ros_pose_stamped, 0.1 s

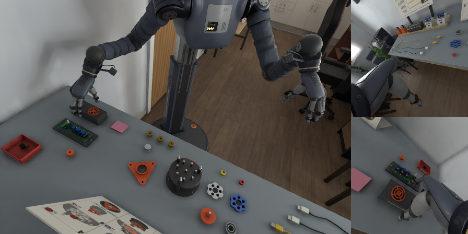R 172 -594 55, 1 0 -100, 64 -76 0, 94, tips 15 -7 124, 23 101 125, 6 103 125, -10 40 66, -21 39 59. L 579 116 241, 0 0 -100, -100 0 0, 96, tips 15 12 123, 21 -106 124, 4 -106 125, -13 -107 122, -28 -104 102. Base. Camera 875 -556 675, -62 35 -70, 38 92 13
right_pose: {position: {x: 0.1718, y: -0.5939, z: 0.0552}, orientation: {x: 0.939, y: 0.343, z: 0.002, w: 0.001}}
right_gripper: {position: 0.0940}
right_thumb: {thumb_x: 0.0155, thumb_y: -0.0069, thumb_z: 0.1241}
right_index: {index_x: 0.0233, index_y: 0.1009, index_z: 0.1254}
right_middle: {middle_x: 0.0060, middle_y: 0.1033, middle_z: 0.1253}
right_ring: {ring_x: -0.0097, ring_y: 0.0404, ring_z: 0.0658}
right_little: {little_x: -0.0209, little_y: 0.0394, little_z: 0.0592}
left_pose: {position: {x: 0.5789, y: 0.1159, z: 0.2412}, orientation: {x: 0.707, y: -0.707, z: 0.000, w: 0.000}}
left_gripper: {position: 0.0960}
left_thumb: {thumb_x: 0.0150, thumb_y: 0.0120, thumb_z: 0.1231}
left_index: {index_x: 0.0211, index_y: -0.1057, index_z: 0.1242}
left_middle: {middle_x: 0.0040, middle_y: -0.1062, middle_z: 0.1253}
left_ring: {ring_x: -0.0126, ring_y: -0.1069, ring_z: 0.1215}
left_little: {little_x: -0.0282, little_y: -0.1044, little_z: 0.1022}
base: {forward: 0.0000, left: 0.0000, turn_left: 0.000}

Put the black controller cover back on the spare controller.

right_pose: {position: {x: 0.1720, y: -0.5930, z: 0.0401}, orientation: {x: 0.940, y: 0.340, z: 0.002, w: 0.001}}
right_gripper: {position: 0.0723}
right_thumb: {thumb_x: 0.0154, thumb_y: 0.0033, thumb_z: 0.1241}
right_index: {index_x: 0.0233, index_y: 0.0889, index_z: 0.1254}
right_middle: {middle_x: 0.0060, middle_y: 0.0913, middle_z: 0.1253}
right_little: {little_x: -0.0207, little_y: 0.0394, little_z: 0.0593}
left_pose: {position: {x: 0.5789, y: 0.1162, z: 0.2412}, orientation: {x: 0.707, y: -0.707, z: 0.000, w: 0.000}}
